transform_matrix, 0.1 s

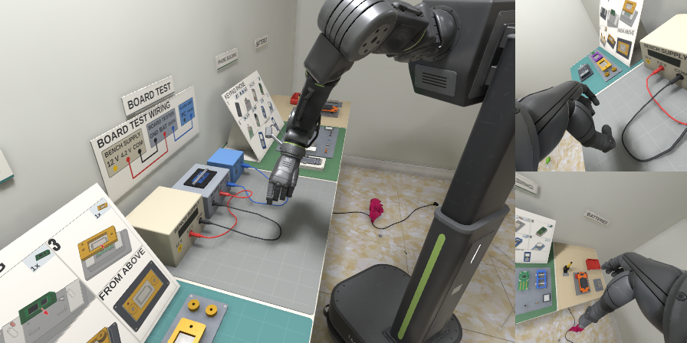R 560 -97 518, 0 0 -100, 100 0 0, 81, tips 13 -10 103, 18 89 104, 3 89 105, -11 90 102, -24 88 86. L 97 565 142, 13 12 -98, 69 -72 0, 25, tips 13 -13 90, 13 -65 92, 6 -37 62, -8 -34 55, -18 -33 50. Base. Camera -430 884 596, 76 -39 -52, -47 -89 -1
right matrix: 0.001 1.000 -0.002 0.560 1.000 -0.001 -0.002 -0.097 -0.002 -0.002 -1.000 0.518; gripper: 0.081; thumb: 0.013 -0.010 0.103; index: 0.018 0.089 0.104; middle: 0.003 0.089 0.105; ring: -0.011 0.090 0.102; little: -0.024 0.088 0.086
left matrix: 0.710 0.692 0.129 0.097 0.681 -0.722 0.120 0.565 0.177 0.003 -0.984 0.142; gripper: 0.025; thumb: 0.013 -0.013 0.090; index: 0.013 -0.065 0.092; middle: 0.006 -0.037 0.062; ring: -0.008 -0.034 0.055; little: -0.018 -0.033 0.050
base: 0.000 0.000 0.000

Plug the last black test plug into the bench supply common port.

right matrix: 0.001 1.000 -0.003 0.560 1.000 -0.001 -0.001 -0.097 -0.001 -0.003 -1.000 0.518
left matrix: 0.710 0.692 0.128 0.096 0.682 -0.722 0.118 0.563 0.174 0.003 -0.985 0.142; gripper: 0.026; little: -0.018 -0.033 0.049
